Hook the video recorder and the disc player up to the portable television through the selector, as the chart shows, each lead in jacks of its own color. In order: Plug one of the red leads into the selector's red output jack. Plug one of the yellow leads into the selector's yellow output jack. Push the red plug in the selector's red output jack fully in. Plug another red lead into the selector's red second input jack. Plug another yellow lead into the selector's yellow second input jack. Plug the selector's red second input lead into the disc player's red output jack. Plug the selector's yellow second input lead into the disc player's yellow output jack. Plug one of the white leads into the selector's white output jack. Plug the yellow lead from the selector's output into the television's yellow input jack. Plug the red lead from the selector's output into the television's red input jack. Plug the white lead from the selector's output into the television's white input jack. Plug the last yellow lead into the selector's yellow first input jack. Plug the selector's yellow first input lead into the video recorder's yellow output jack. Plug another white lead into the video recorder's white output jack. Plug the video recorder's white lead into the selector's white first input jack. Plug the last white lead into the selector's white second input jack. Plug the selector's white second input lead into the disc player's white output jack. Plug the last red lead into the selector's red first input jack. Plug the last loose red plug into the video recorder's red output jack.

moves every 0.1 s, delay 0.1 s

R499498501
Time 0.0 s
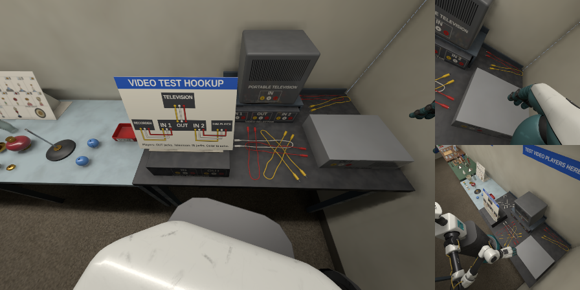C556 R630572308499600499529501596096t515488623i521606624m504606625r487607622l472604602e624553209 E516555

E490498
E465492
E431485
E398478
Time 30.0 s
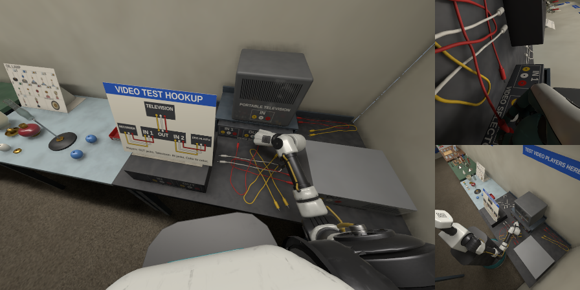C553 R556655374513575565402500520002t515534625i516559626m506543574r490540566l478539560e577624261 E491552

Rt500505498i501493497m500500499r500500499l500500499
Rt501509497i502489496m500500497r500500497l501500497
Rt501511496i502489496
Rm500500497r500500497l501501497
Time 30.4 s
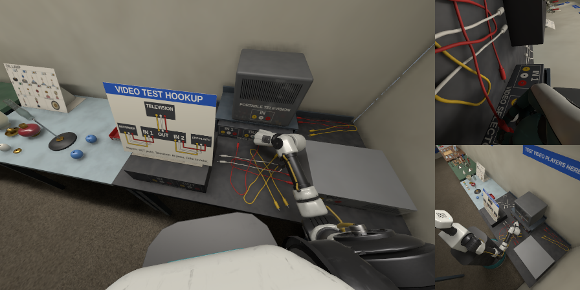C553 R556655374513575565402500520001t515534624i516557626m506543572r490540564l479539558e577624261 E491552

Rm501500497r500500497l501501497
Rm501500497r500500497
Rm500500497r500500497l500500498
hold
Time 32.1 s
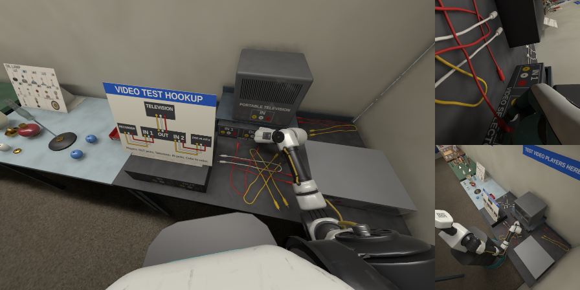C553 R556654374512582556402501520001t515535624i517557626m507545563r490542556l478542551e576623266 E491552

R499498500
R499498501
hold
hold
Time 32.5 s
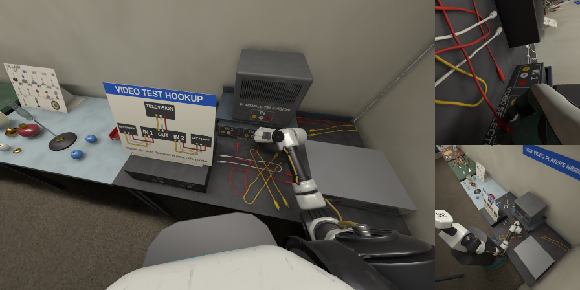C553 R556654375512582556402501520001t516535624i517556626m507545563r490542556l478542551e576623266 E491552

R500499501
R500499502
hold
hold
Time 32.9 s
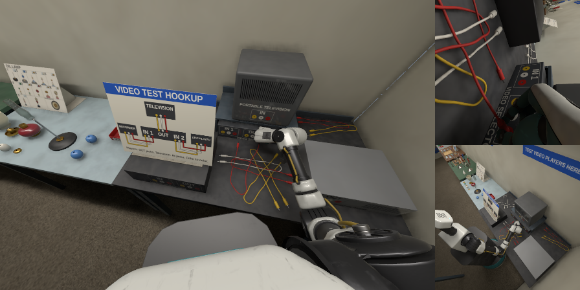C553 R556654375512582556402501520001t516535624i517557626m507545563r490542556l478542551e576623267 E491552

hold
R500498501
R500498502
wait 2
R500499502
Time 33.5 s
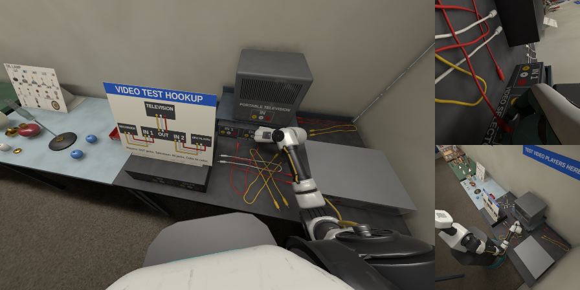C553 R556654375512582556402501520001t516535624i517557626m507545563r490542556l478542551e576623267 E491552

hold
hold
hold
R500498502t502514496i501486495r499501499
R500498503
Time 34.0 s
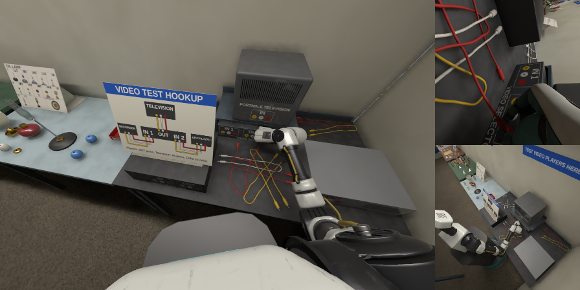C553 R556654375512582556402501520001t516535624i517557626m507545563r490542556l478542551e576623268 E491552

hold
hold
hold
hold
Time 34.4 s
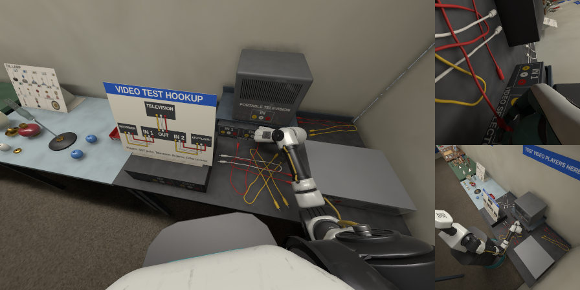C553 R556654376512582556402500519001t517535624i516557626m507545563r490543556l478542551e576623268 E491552

R501498503
R501498504
hold
Rt500513495
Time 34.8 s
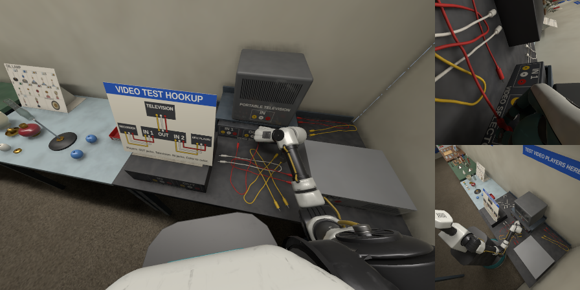C553 R556654376511582556402500519000t517535624i516557626m507545563r490543556l478542551e576623268 E491552

hold
hold
hold
R501498504
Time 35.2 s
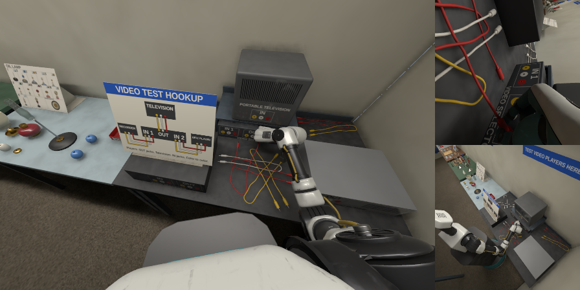C553 R556654376511582556402500519000t517535624i516557626m507545563r490543556l478542551e576622268 E491552

R501499505t499513495i503485494
hold
R501498504
hold
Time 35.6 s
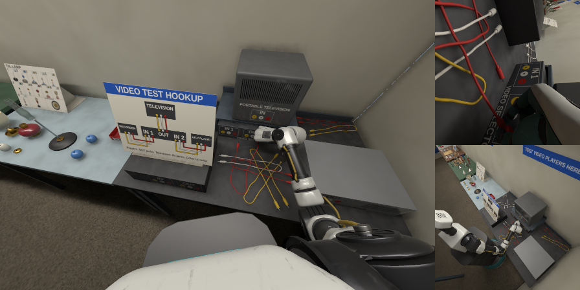C553 R556654377511582556402500519001t517535624i517557625m507545563r490543556l478542551e576622269 E491552

hold
R500498502
R500498500
R500498499
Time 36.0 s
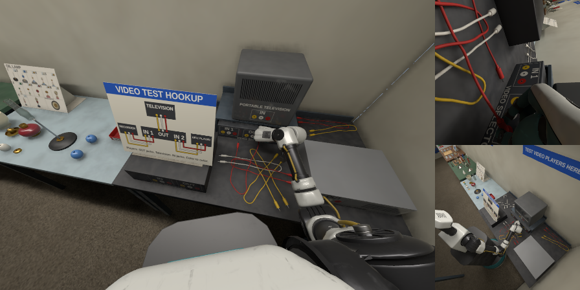C553 R556654376512582556402500519001t517535624i517557625m507545563r490543556l478542551e576622269 E491552

R500498498
hold
hold
hold
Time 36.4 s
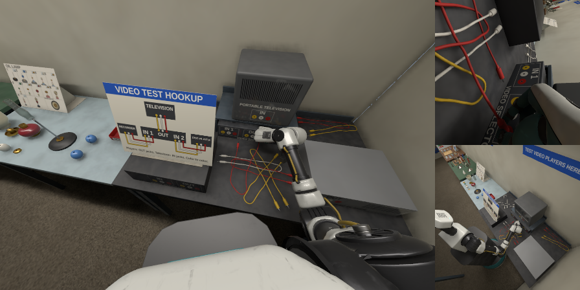C553 R556654375512582557402501520001t516535624i517557626m507545563r490543556l478542551e576623267 E491552

R499498498
hold
hold
hold
hold
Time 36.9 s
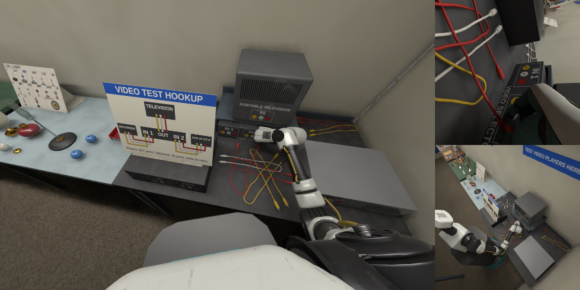C553 R556654375512582557402501520001t516535624i517557626m507545563r490543556l478542551e576623267 E491552

hold
R499498498
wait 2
Rt500507498i500492497
Rt501500500i500499500
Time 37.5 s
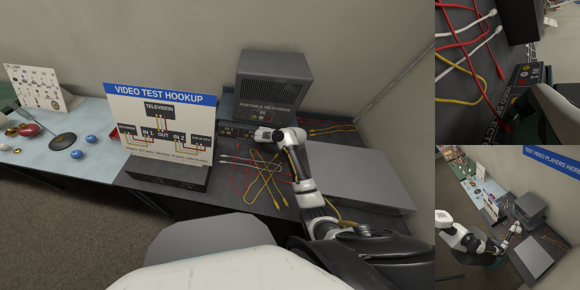C553 R556654375512582557402501520001t516535624i517557626m507545563r490543556l478542551e576623267 E491552

R499498498t500498500i500502500
Rt500496500i500504500
Rt500494500i500508499m500500502r500499502l500499501
Ri499507499m500497504r501497503l501497503
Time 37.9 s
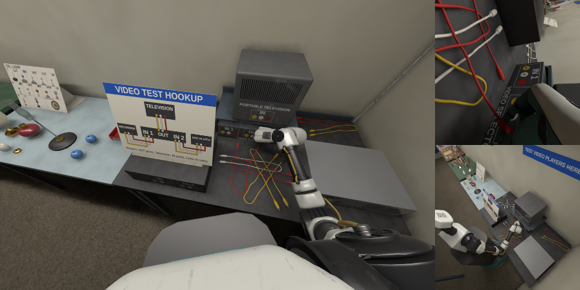C553 R556654375512582556402501520005t515532624i516560626m507545563r490543556l478542551e576623267 E491552

Rt500498500i499504500m500499507r500498506l501498505
Rm500500506r500499504
Rm500501505l500500502
Rm500500504r500500502l500500503
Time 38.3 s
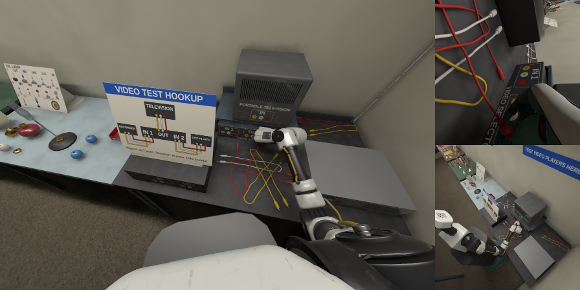C553 R556654375512582556402501520012t515528624i515566625m507543570r490540561l479539555e576623267 E491552

Rr500500502l500500504
Rm500500502r500500502l500500503
Rr500500502
R499497499r500500502
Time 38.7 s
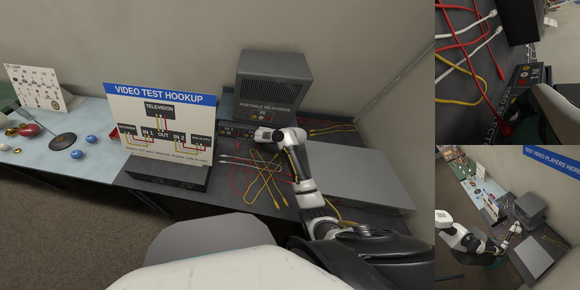C553 R556654375512582557402501520012t515528624i515566625m507543574r490540564l479539559e576623267 E491552

R499493496r500500502
R498487494
R497481490
R498477487500501500500
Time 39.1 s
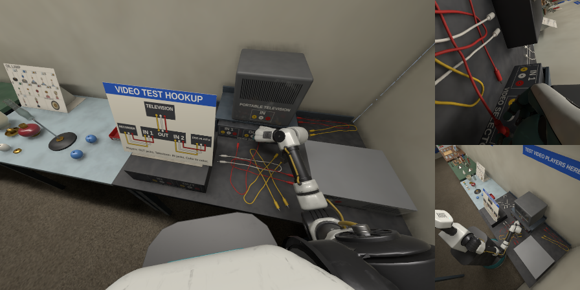C553 R556651374512582557402501520012t515528624i515566625m507543574r490540566l479539559e577622266 E491552

R502477482501504500500
R506479479501507500500
R512487477502511499500
R516494477503514499500
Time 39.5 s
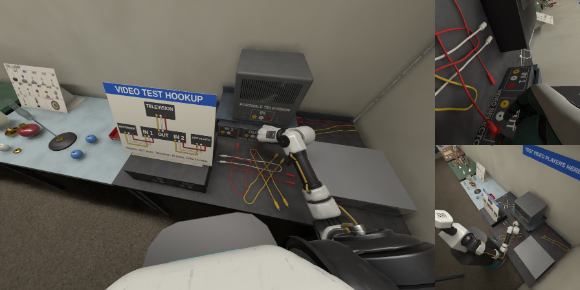C553 R557643367516581557403501526012t515528624i515566625m507543574r490540566l479539559e584621260 E491552

R517500478503516499500
R517501480503516498500
R518502481503516498500
R518502482503515498500
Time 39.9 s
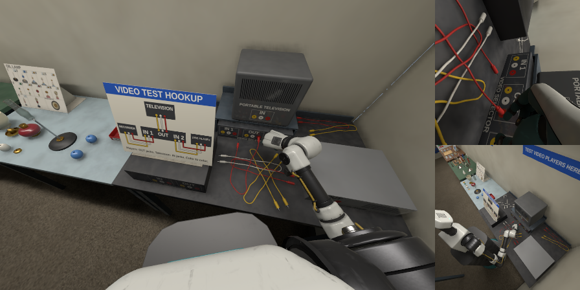C553 R565643358529578555411501546012t515528624i515566625m507543574r490540566l479539559e590619248 E491552

R516502484503514498500
R513502486503512498500
R509501489502509499500
R506499492502507499500
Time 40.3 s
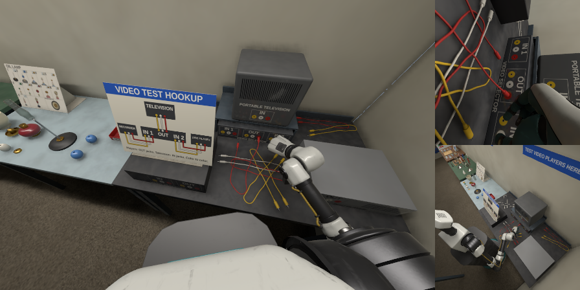C553 R572644352540576552421500561012t515528624i515566625m507543574r490540566l479539559e592618239 E491552

R503499496
hold
hold
hold
hold
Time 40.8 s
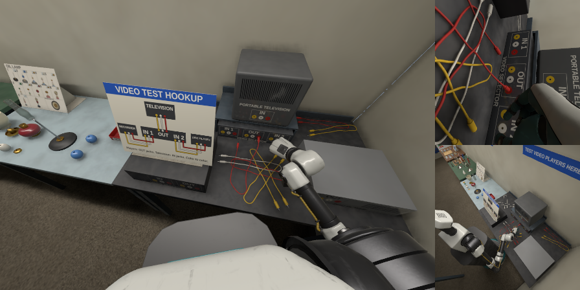C553 R573644351543575551424500565012t515528624i515566625m507543574r490540566l479539559e592617236 E491552

R499499501
hold
R499500501
hold
hold
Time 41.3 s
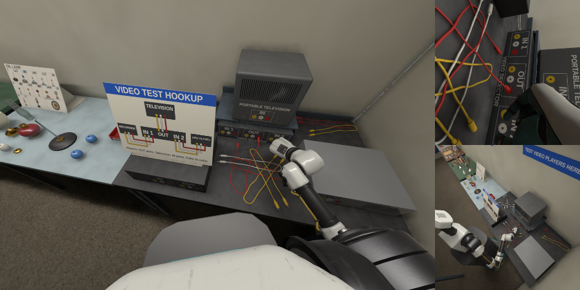C553 R574645351543575551424500565012t515528624i515566625m507543574r490540566l479539559e592618236 E491552

R499498500
hold
Rt499495501i499506501
Rt499483503i498519502
Rt500470501i500528500
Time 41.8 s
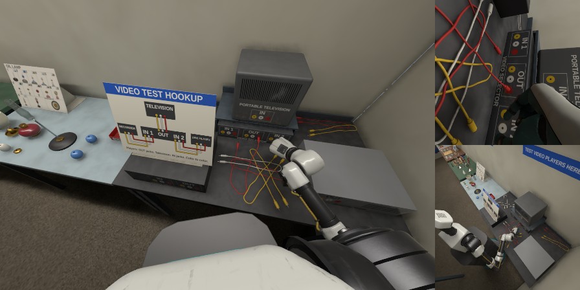C553 R574645351543575551424500565013t515527624i515568626m507543574r490540566l479539559e592617236 E491552

Rt501468498i501531497
Rt500477496
Rt500488497
Rt500495499
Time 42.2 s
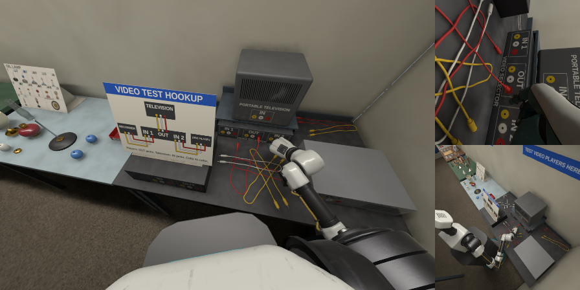C553 R574645351543575551424500565066t515493624i515603624m507543574r490540566l479539559e592617236 E491552

hold
hold
R500504502500501500500t500511502i500495502
R501509504500502500500t500512501i500489501
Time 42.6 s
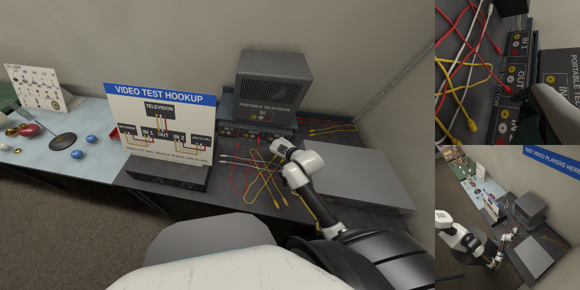C553 R574645351543575551424500565072t515487623i515605624m507543574r490540566l479539559e592617236 E491552

R503516506500502499500t500513500i500489501
R505521507500503499500t500509496i500488495
R506524509500503499500t500510490i500488488
R506522509501503499500t501512484i501487483
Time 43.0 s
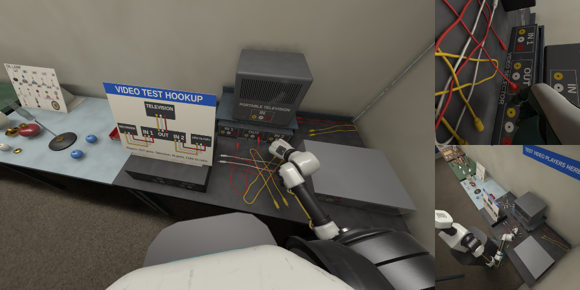C553 R575651353545575549426500567049t515504623i515590624m507543574r490540566l479539559e587621237 E491552

R504516507501502499500t501511487i501490488
R502511503t501512492i501490494
R500505501500501500500t501510497i501490499
Rt500505499i500495500
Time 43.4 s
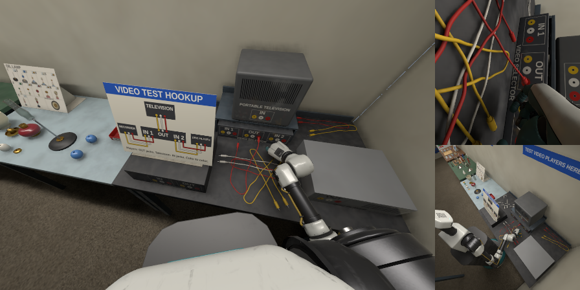C553 R578658355547574548428501569025t517519608i517574608m507543574r490540566l479539559e582624238 E491552

Ri501495500
Rt500499500
Rt500502500i500498500
Rt501504500
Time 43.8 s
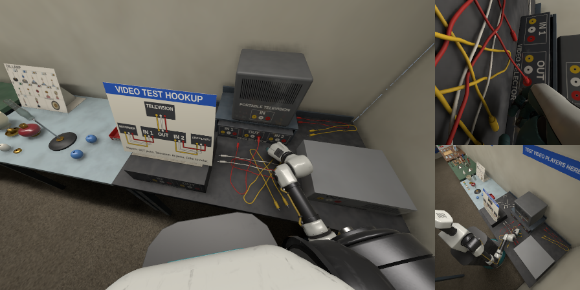C553 R578659356547574548428500570016t517524607i518566608m507543574r490540566l479539559e581625238 E491552

R499496500t500500499i500499500
R499493500t500502499i500497499m500500499r500500499l500500499
R499492500t500501500i500499500m499500500r501500500l501500500
Rt500504499i500497499m500500499r500500499l500500499
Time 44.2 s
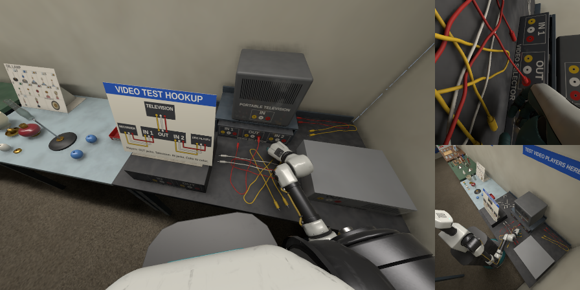C553 R578658356547574548428500570014t517526606i518565608m507543574r490540566l479539559e581624238 E491552

R500497500t501501500i500502500m500500501r500500501l500500501
hold
Rt500499501
Ri500501501
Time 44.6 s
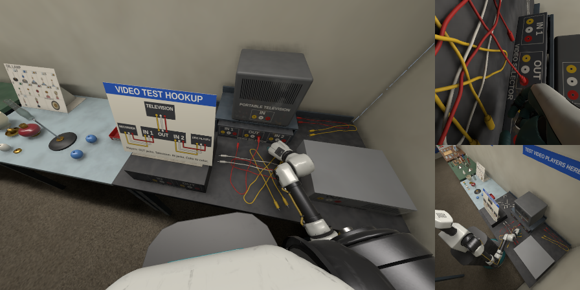C553 R578657356547574548428500570011t518528606i518565607m506543574r490540566l479539560e582624238 E491552

Rt500497504i499504506
Rt500490513i497516515
Rt500475517i497530515
Rt498467512i499532508
Rt500473504
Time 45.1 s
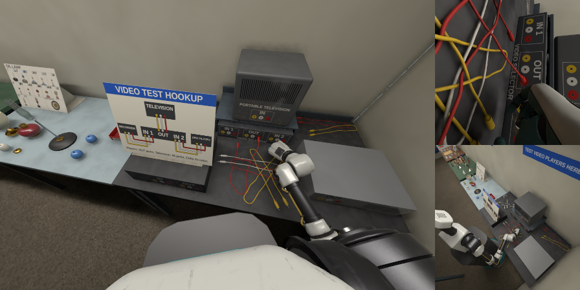C553 R578657356547574548428500570034t518516620i514585623m506543574r490540566l479539560e582624238 E491552

Rt498486499
Rt499495499i501501500
Ri500502499
R498499499t499506501i500494501
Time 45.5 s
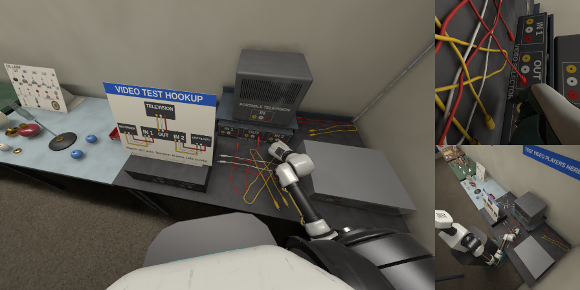C553 R578657356547574548428500570070t516489623i515604624m506543574r490540566l479539560e582624238 E491552

R496502496t499513501i499487501
R494505494500499499500t500514501i500484501
R495504495t500511500i500488500
Rt500511500i500488500
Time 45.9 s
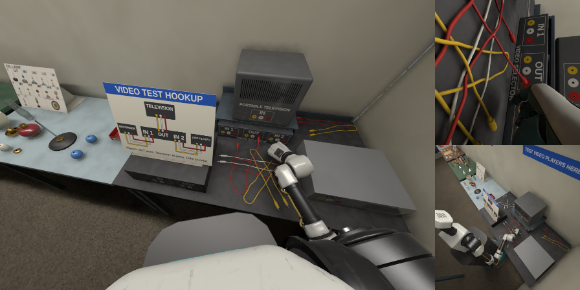C553 R577658354547574548428501569052t515501625i515591625m506543574r490540566l479539560e581624237 E491552

Rt500511500i500488500
Rt500511500i500488500
Rt500510500i500488500
Rt500509500i500489500
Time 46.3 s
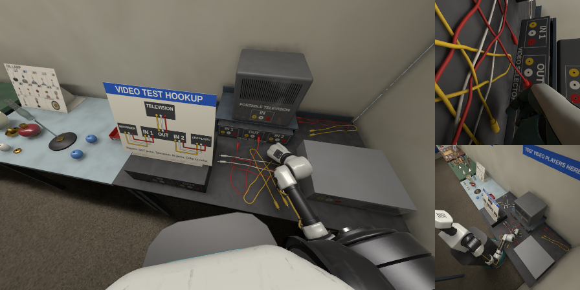C553 R576658354547574548428501569031t515514625i515576625m506543574r490540566l479539560e581625236 E491552

Rt500509500i500495500
Rt500500499i500497499
R499499500t500505499i501492499m500500499r500500498l500500499
R499501500t500504500i500499500m500501500r500500499
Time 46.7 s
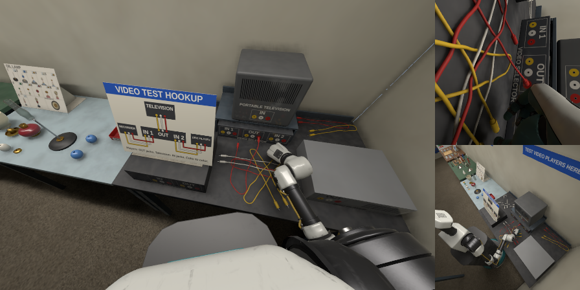C553 R576658354547574548428501569017t515523625i515566625m506543574r490540566l479539560e581625236 E491552

R499503500t500504500
R499505500t500499500i500501500r500500501
R499507500t500505499i500494499m500500499r500500499
R499508500t500501500i499500500m500499500r500500501l500500501
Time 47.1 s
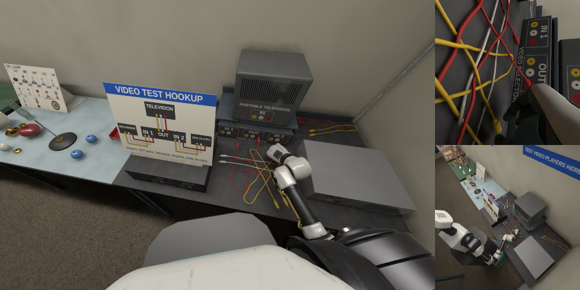C553 R576660354547574548428501569013t515527624i515565625m507544574r490540566l479539559e580625236 E491552

R499507501t500506499i500496499m500500499r500500499l501500500
R499504501t500499501i500504501m500500501r500500501
R499502500
hold
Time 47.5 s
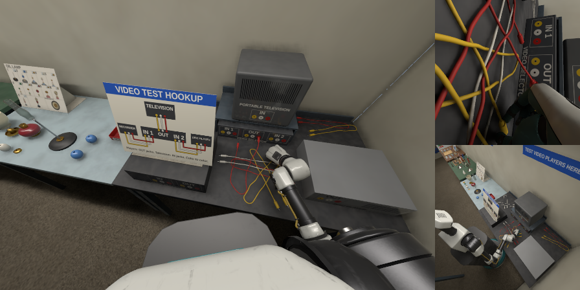C553 R576663354547574549428501569007t515530624i516561625m507544574r490540565l479539559e578626236 E491552

Ri499503500
Ri499503500
Ri499503501
Rt501499500i500503501
hold
Rt501501500i500500501
Rt501505500i501495500
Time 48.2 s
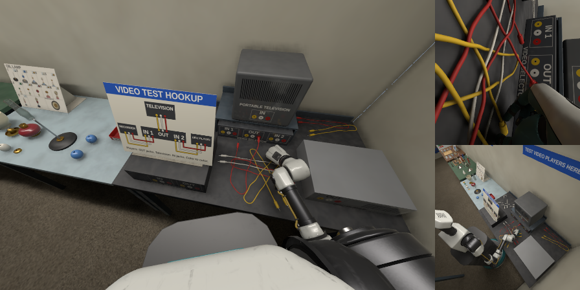C553 R576663354547573549428501569011t515528624i515565626m507544575r490540566l479539559e578626236 E491552

Ri501494500
R500502500t500505500i501492499
Rt500505500i501492499
Rt500505500i501492500
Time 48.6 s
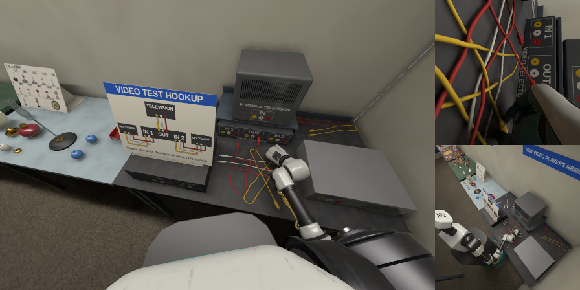C553 R576663354547573549428500569004t515533625i515561626m507544575r490540566l479539559e578626236 E491552

R500502499499501500500t500503500i501492500
Rt500504498i501494497m500500499
Rt501510496i502490495m500500497r500500498l500500499
Rt502514495i503485494r500500497l500500497
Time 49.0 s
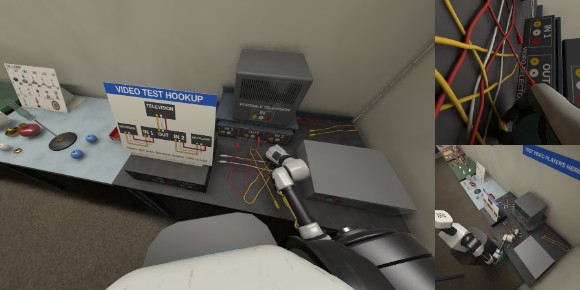C553 R576663355547573549428500569001t515535625i516558626m507544574r490540566l479539559e578626236 E491552

Rm500500497r500500497
Rm500500497r500500497l500500497
R501497498m500500497r500500497
R501491498499500500500m500500497r500500497l501501498
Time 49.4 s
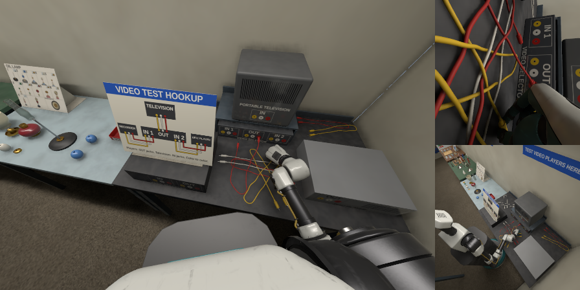C553 R576663355547573549428500569000t515536624i516558626m507544570r490540562l479539556e578626236 E491552

R499482499500499500500t501510497i502487496m500500497r500500497l501501498
R497475500500498500500t501507498i501492497m500500497l500501498
R494473501500493500500t500505499i500493498m500500497r500501498
R491475504500488500500l499501499
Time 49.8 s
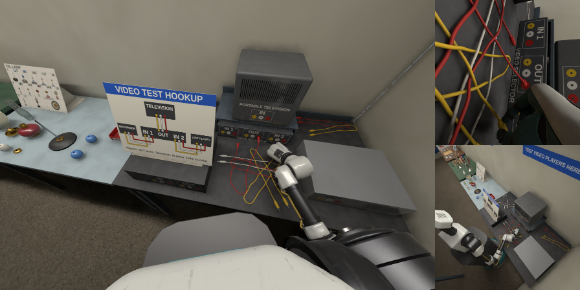C553 R576656354546574549427500568000t515535624i516558626m507544566r491540559l479540553e581624236 E491552

R488481505500484500500t501507498r499502500
R487486506500483500500
R486489506500483500500t501509497i501492497r500501500
R486490506500483500500t501510497i502490496m500501499r500501499
